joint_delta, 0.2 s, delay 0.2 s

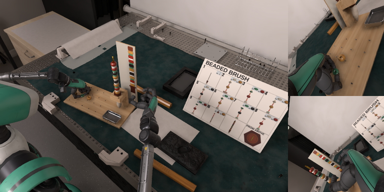R joints 58 76 -41 116 -47 13 -139, 568 -154 1075, 13 99 0, 99 -13 0, 28, tips 16 17 107, 16 77 108, 6 44 74, -10 40 66, -22 39 60. L joints 73 76 -67 120 63 -54 29, 520 247 812, 1 0 -100, -94 34 -1, 10, tips 18 -29 106, 18 -64 107, 6 -44 74, -10 -40 66, -21 -39 60. Torso joints 157. Base. Camera 116 -598 1706, 52 47 -72, 66 -75 -1

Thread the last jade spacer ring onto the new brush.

R502500499500499500501500t500500500i500500500m500500499r500500500l500500500 L499500499499500500500496t500498499i500504499m500500497r500500497l501500497 B500500500
